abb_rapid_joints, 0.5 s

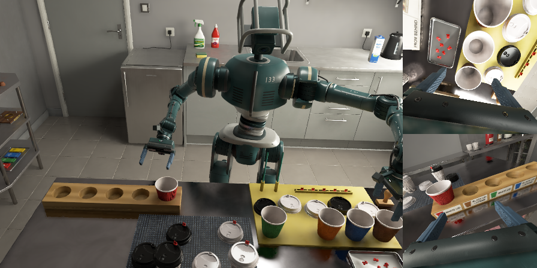R joints -48 33 20 132 13 -22 26, 362 -370 85, 93 0 -38, 0 -100 0, 110. L joints 96 67 -99 75 -87 87 -68, 486 490 168, 0 0 -100, -97 -26 0, 105. Torso joints 502. Base. Camera 1379 42 898, -84 -17 -52, -22 98 3
T_ROB_R: MoveAbsJ [-47.9,33.2,20.1,132.5,12.9,-21.7,25.8], vmax, fine, tool0;
T_ROB_R: g_MoveTo 110.0;
T_ROB_L: MoveAbsJ [96.0,67.4,-98.8,74.6,-86.7,87.5,-68.1], vmax, fine, tool0;
T_ROB_L: g_MoveTo 104.8;
Set_torso [502.1];
Set_base [0.0,0.0,0.0];

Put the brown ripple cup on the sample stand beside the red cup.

T_ROB_R: MoveAbsJ [-48.0,33.3,20.3,132.6,13.0,-21.9,25.9], vmax, fine, tool0;
T_ROB_L: MoveAbsJ [95.1,68.6,-102.4,68.6,-85.4,83.7,-78.7], vmax, fine, tool0;
Set_torso [501.0];
